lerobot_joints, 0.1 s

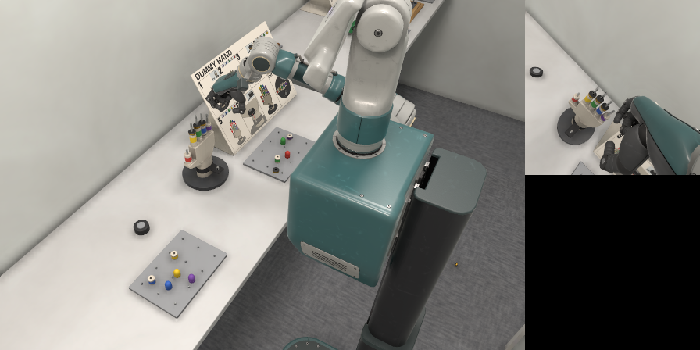R joints 17 55 -6 110 54 -75 9, 524 -320 1009, 1 0 -100, 98 19 0, 20, tips 16 23 106, 17 71 108, 6 44 75, -10 40 66, -21 39 59. Torso joints 777. Base. Camera -84 523 1809, 35 -60 -71, -86 -50 0
{"j1.pos": 16.5, "j2.pos": 54.7, "j3.pos": -6.0, "j4.pos": 109.9, "j5.pos": 54.1, "j6.pos": -75.5, "j7.pos": 9.3, "grip.pos": 21, "thumb_x.pos": 16.3, "thumb_y.pos": 22.6, "thumb_z.pos": 106.1, "index_x.pos": 16.8, "index_y.pos": 70.9, "index_z.pos": 107.7, "middle_x.pos": 6.4, "middle_y.pos": 43.8, "middle_z.pos": 74.5, "ring_x.pos": -10.0, "ring_y.pos": 40.1, "ring_z.pos": 66.0, "little_x.pos": -21.4, "little_y.pos": 38.6, "little_z.pos": 59.2, "t1.pos": 777.2, "forward.pos": 0.0, "left.pos": 0.0, "turn_left.pos": 0.0}

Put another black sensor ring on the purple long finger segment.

{"j1.pos": 6.1, "j2.pos": 58.3, "j3.pos": 0.2, "j4.pos": 109.6, "j5.pos": 63.2, "j6.pos": -69.0, "j7.pos": -2.5, "grip.pos": 20, "thumb_x.pos": 16.4, "thumb_y.pos": 22.2, "thumb_z.pos": 106.5, "index_x.pos": 16.8, "index_y.pos": 70.9, "index_z.pos": 107.7, "middle_x.pos": 6.4, "middle_y.pos": 43.8, "middle_z.pos": 74.6, "ring_x.pos": -10.0, "ring_y.pos": 40.1, "ring_z.pos": 66.1, "little_x.pos": -21.0, "little_y.pos": 38.6, "little_z.pos": 59.0, "t1.pos": 777.2, "forward.pos": 0.0, "left.pos": -0.1, "turn_left.pos": 0.0}
